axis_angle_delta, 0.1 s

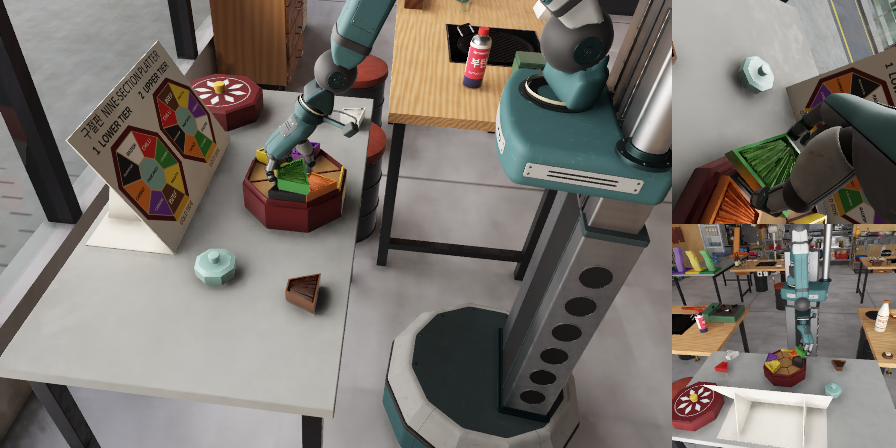R 537 133 152, -1 -25 -97, 82 56 -16, 38, tips 16 9 125, 15 82 126, 6 44 64. Base. Camera 271 964 793, 15 -73 -67, -97 -23 3

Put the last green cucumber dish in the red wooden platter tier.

position: -2.6 -6.9 -0.5; rotation: 0.11 0.05 -0.99 9.6; gripper: 2.4; thumb: -0.1 0.6 0.0; index: 0.0 -0.7 0.0; middle: 0.0 0.0 0.0
base: 0.0 0.0 0.0
